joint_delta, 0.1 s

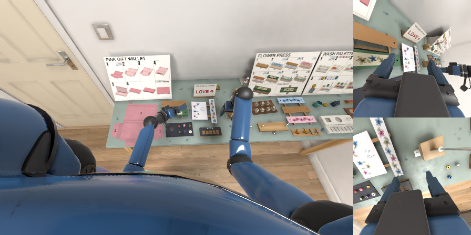R joints -2 21 87 0 -101 -5, 582 -197 113, 12 1 -99, 12 -99 1, 73. L joints 0 -9 100 54 -39 -9, 553 104 126, 79 -51 -36, -11 -68 73, 89. Torso joints 736. Base. Head 13 61. Camera 94 14 844, 47 11 -87, 22 -97 0

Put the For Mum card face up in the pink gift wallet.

R490508486504526501497 L445487464597632484495 B500500500 E500500
